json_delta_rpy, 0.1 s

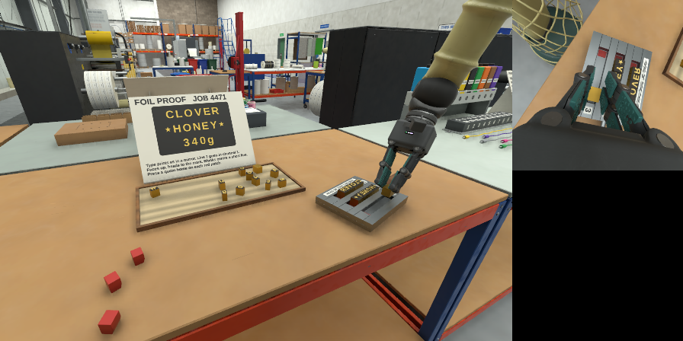R 442 -463 933, -2 54 -84, 100 4 1, 21. Base. Camera 225 105 1210, 72 -55 -43, -61 -80 0

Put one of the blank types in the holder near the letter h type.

{"arm": {"position": {"x": -0.6, "y": -1.6, "z": -2.4}, "grip": 0.14}}
